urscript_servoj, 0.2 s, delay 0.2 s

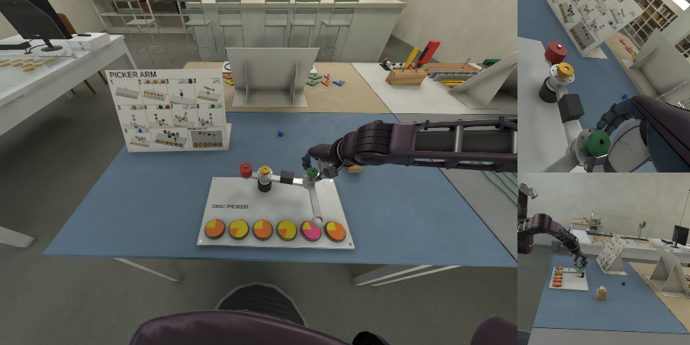R joints 119 45 -127 123 68 -39 53, 466 -82 127, 0 -1 -100, 80 60 -1, 36, tips 13 15 104, 20 63 105, 5 63 105, -9 34 55, -18 33 50. Torso joints 637. Base. Camera 126 11 512, 62 12 -78, 19 -98 0
servoj([2.0737, 0.7767, -2.2147, 2.1429, 1.1844, -0.6816, 0.9230])
rq_move(142)
set_thumb([0.013, 0.015, 0.104])
set_index([0.020, 0.063, 0.105])
set_middle([0.005, 0.063, 0.105])
set_ring([-0.009, 0.034, 0.055])
set_little([-0.018, 0.033, 0.050])
set_torso([0.637])
set_base([0.000, 0.000, 0.0000])

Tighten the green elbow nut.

servoj([1.9134, 0.8319, -2.0357, 1.9100, 1.9449, -0.6891, -0.3689])
set_thumb([0.012, 0.015, 0.104])
set_middle([0.005, 0.064, 0.105])
set_base([0.000, 0.000, -0.0004])
